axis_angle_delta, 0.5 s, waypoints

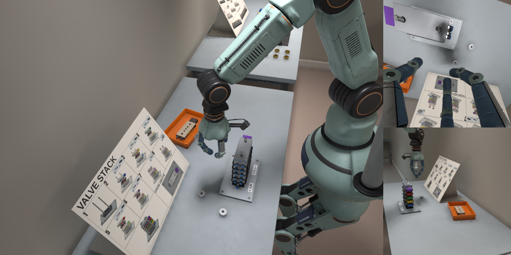R 367 233 201, -1 -1 -100, 29 96 -1, 43, tips 0 -61 146, 12 7 147, -12 7 147. Base. Camera 208 827 887, 27 -68 -68, -95 -31 -6

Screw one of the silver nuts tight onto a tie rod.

position: 3.2 4.2 -7.0; rotation: 0.02 0.00 1.00 44.4; thumb: 0.0 0.1 0.0; index: 0.0 0.0 0.0; middle: 0.0 0.0 0.0
